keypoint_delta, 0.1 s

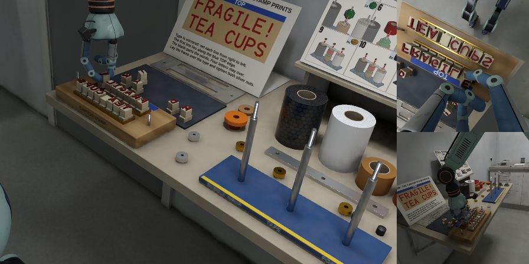R -169 519 979, 9 97 -22, -70 21 69, 27, tips 0 28 102, 15 7 147, -17 9 147. Base. Camera 589, 6 56 83, 99 -11 0

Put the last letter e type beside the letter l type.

R501500500489505512510498491i490499496m510499496
